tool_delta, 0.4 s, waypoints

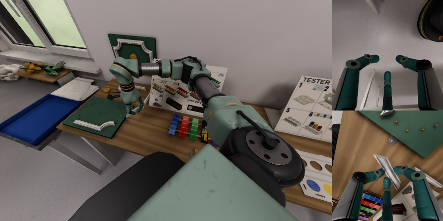R -168 446 411, 0 100 0, 26 0 97, 20, tips 0 -15 146, 22 13 148, -13 5 145. L -687 470 2, 0 100 0, 99 0 12, 45, tips 0 30 147, 26 -15 146, -26 -15 146. Base. Head -39 47. Camera 542, 0 73 68, 100 0 0

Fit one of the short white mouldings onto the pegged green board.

R593481517500501443485t500503499i488493495m504503499 L500500500500500500501t500501500i500500500m500500500 B500500500
